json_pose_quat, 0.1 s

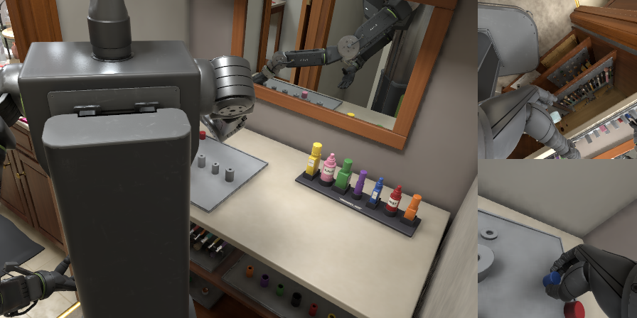R 673 -236 850, 0 -1 -100, 100 3 0, 18, tips 12 23 105, 20 54 106, 5 53 105, -8 34 56, -18 33 50. L 147 115 815, 64 -73 22, -5 25 97, 81, tips 13 10 103, 18 -89 104, 3 -90 105, -11 -90 102, -24 -88 86. Base. Camera -620 -2 1621, 78 -28 -56, -28 -96 8
{"right": {"position": [0.673, -0.236, 0.850], "rotation": [0.000, 0.698, 0.716, -0.003], "gripper": 0.018, "thumb": [0.012, 0.023, 0.105], "index": [0.020, 0.054, 0.106], "middle": [0.005, 0.053, 0.105], "ring": [-0.008, 0.034, 0.056], "little": [-0.018, 0.033, 0.050]}, "left": {"position": [0.147, 0.115, 0.815], "rotation": [0.747, 0.568, 0.256, 0.229], "gripper": 0.081, "thumb": [0.013, 0.010, 0.103], "index": [0.018, -0.089, 0.104], "middle": [0.003, -0.090, 0.105], "ring": [-0.011, -0.090, 0.102], "little": [-0.024, -0.088, 0.086]}, "base": [0.000, 0.000, 0.000]}

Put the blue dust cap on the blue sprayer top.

{"right": {"position": [0.672, -0.237, 0.854], "gripper": 0.003, "thumb": [0.012, 0.025, 0.104], "index": [0.020, 0.052, 0.106], "middle": [0.006, 0.050, 0.105], "ring": [-0.008, 0.034, 0.055], "little": [-0.017, 0.033, 0.050]}, "left": {"rotation": [0.747, 0.569, 0.255, 0.230]}}
